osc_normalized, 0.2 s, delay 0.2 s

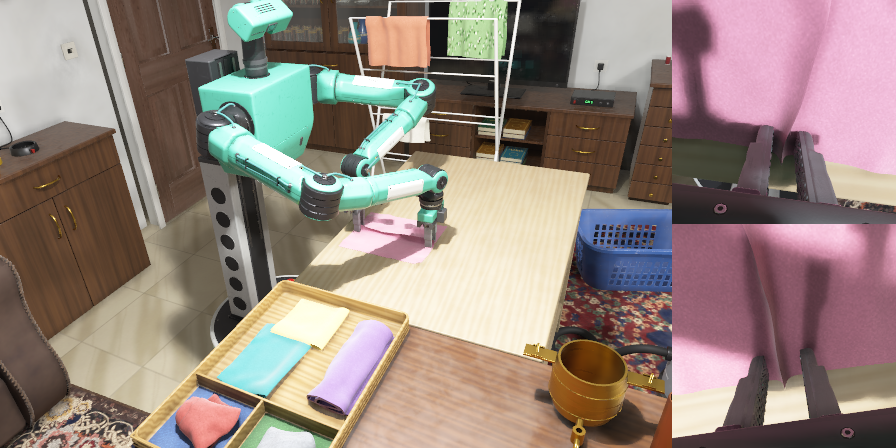R 630 -10 793, 1 0 -100, -2 100 0, 27. L 391 -14 793, 1 0 -100, 1 -100 0, 19. Base. Camera 1078 -1316 1668, -44 74 -51, 88 48 -7

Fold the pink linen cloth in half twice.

[0.001, 0.000, 0.000, -0.004, 0.012, -0.013, 0.69, -0.002, 0.001, 0.006, 0.000, 0.000, 0.000, 0.70, 0.000, 0.000, 0.000]
